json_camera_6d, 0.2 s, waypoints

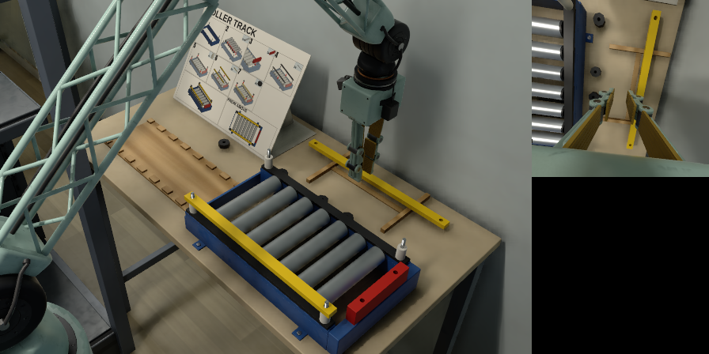R 227 -24 1396, -1 76 65, 73 -44 52, 32. Camera 990, 0 -76 -65
{"arm": {"position": [0.227, -0.024, 1.396], "rotation": [-0.680, -0.479, 0.555, 0.733, -0.437, 0.521], "gripper": 0.032}}

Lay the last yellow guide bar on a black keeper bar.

{"arm": {"position": [0.258, -0.031, 1.430], "rotation": [-0.680, -0.480, 0.555, 0.733, -0.449, 0.510], "gripper": 0.032}}
